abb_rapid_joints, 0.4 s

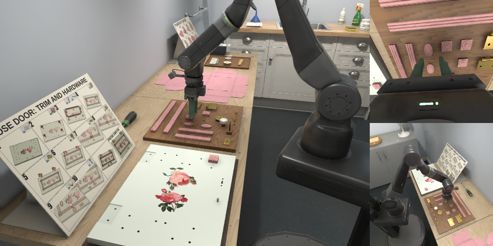R joints -14 42 92 1 46 -8, 538 54 56, 0 1 -100, 36 -93 -1, 39. Torso joints 501. Base. Camera -24 922 545, 51 -73 -46, -82 -57 0
MoveAbsJ [-14.0,42.5,91.8,0.8,45.7,-7.5], vmax, fine, tool0;
g_MoveTo 38.9;
Set_torso [501.0];
Set_base [0.0,0.0,0.0];

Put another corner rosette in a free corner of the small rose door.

MoveAbsJ [-9.3,47.4,85.9,0.2,46.5,-11.8], vmax, fine, tool0;
Set_base [0.2,-0.1,0.0];
